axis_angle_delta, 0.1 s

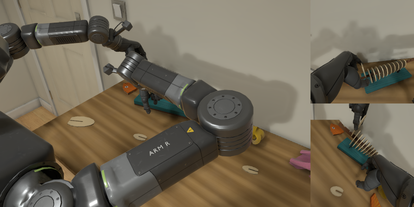R 517 -72 106, 1 -5 -100, 99 17 0, 24, tips 14 19 125, 15 74 126, 6 43 73, -10 41 65, -22 39 59. L 646 68 164, 9 -42 -90, -98 -20 -1, 34, tips 15 -13 125, 15 -79 126, 6 -44 70, -10 -40 63, -21 -39 56. Base. Camera -17 -486 604, 65 49 -59, 58 -82 -4

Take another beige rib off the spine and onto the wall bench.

right position: 5.1 -1.5 2.8; rotation: 0.99 0.17 0.00 9.0; thumb: 0.0 0.0 0.0; index: 0.0 -0.1 0.0; middle: 0.0 0.0 0.0; ring: 0.0 -0.1 0.1; little: 0.1 0.0 0.1
left position: -2.3 0.2 2.0; rotation: 0.97 0.26 0.01 3.8; gripper: 1.9; thumb: 0.0 -0.4 0.0; index: 0.0 0.3 0.0; middle: 0.0 0.0 0.0; ring: 0.0 0.0 0.0; little: 0.0 0.0 0.0
base: 0.0 0.0 0.0
